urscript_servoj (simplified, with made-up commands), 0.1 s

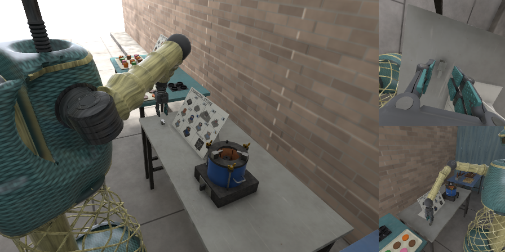R joints 104 -14 41 72 -52 -48 -1, 739 259 93, 0 0 -100, 92 -39 0, 42. Torso joints 704. Base. Camera -189 -813 892, 63 56 -54, 68 -74 3
servoj([1.8163, -0.2492, 0.7177, 1.2653, -0.9128, -0.8443, -0.0233])
rq_move(160)
set_torso([0.704])
set_base([0.000, 0.000, 0.0000])

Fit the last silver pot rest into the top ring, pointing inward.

servoj([1.7803, -0.2604, 0.6923, 1.2419, -0.9186, -0.8223, -0.0279])
set_base([0.000, 0.000, 0.0001])
